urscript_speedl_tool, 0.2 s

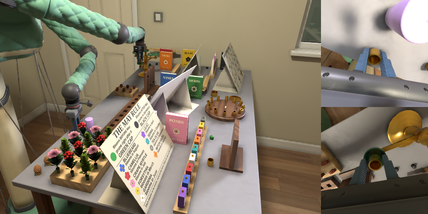R -154 582 1861, -1 100 0, 44 0 90, 37. L -449 727 1137, 0 100 0, -4 0 -100, 27. Base. Camera 750, 0 47 88, 100 0 0

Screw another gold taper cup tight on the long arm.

speedl(in_tool([0.002, 0.002, 0.001, 0.00, 0.00, 0.00]), a=5) # right
rq_move(170) # right
speedl(in_tool([0.000, 0.000, 0.000, 0.00, 0.00, 0.00]), a=5) # left
rq_move(215) # left
set_base([0.000, 0.000, 0.00])
